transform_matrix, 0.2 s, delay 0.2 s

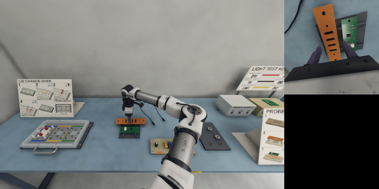R 758 96 62, 0 -1 -100, -100 -3 0, 68. Base. Camera 258 2 609, 82 2 -57, 2 -100 0
matrix: 0.025 -1.000 0.001 0.758 -1.000 -0.025 -0.005 0.096 0.005 -0.001 -1.000 0.062; gripper: 0.068
base: 0.000 0.000 0.000

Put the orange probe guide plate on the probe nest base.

matrix: 0.025 -1.000 0.001 0.759 -1.000 -0.025 -0.005 0.096 0.005 -0.001 -1.000 0.046; gripper: 0.063
